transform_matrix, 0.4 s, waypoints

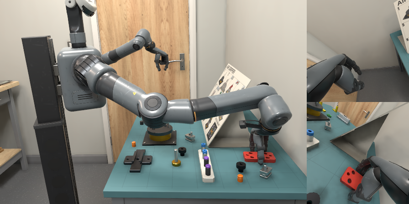R 595 -494 18, 1 0 -100, 45 89 0, 66, tips 17 6 124, 27 87 125, 6 88 125, -16 88 121. L 515 289 224, 1 0 -100, -98 -17 -1, 8, tips 17 -29 124, 25 -64 125, 6 -43 75, -13 -40 67. Base. Camera 37 -1168 467, 26 92 -28, 96 -29 -6
right matrix: -0.893 0.450 0.008 0.595 0.450 0.893 -0.003 -0.494 -0.009 0.001 -1.000 0.018; gripper: 0.066; thumb: 0.017 0.006 0.124; index: 0.027 0.087 0.125; middle: 0.006 0.088 0.125; ring: -0.016 0.088 0.121
left matrix: 0.175 -0.985 0.009 0.515 -0.985 -0.175 0.002 0.289 0.000 -0.009 -1.000 0.224; gripper: 0.008; thumb: 0.017 -0.029 0.124; index: 0.025 -0.064 0.125; middle: 0.006 -0.043 0.075; ring: -0.013 -0.040 0.067
base: 0.000 0.000 0.000

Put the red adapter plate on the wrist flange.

right matrix: -0.893 0.449 0.008 0.595 0.449 0.893 -0.004 -0.494 -0.009 0.000 -1.000 0.018; gripper: 0.057; thumb: 0.017 0.009 0.124; index: 0.027 0.082 0.125; middle: 0.006 0.083 0.125; ring: -0.016 0.083 0.121
left matrix: 0.175 -0.985 0.009 0.514 -0.985 -0.175 0.002 0.290 0.000 -0.009 -1.000 0.224; gripper: 0.007; index: 0.025 -0.062 0.125; middle: 0.006 -0.044 0.074
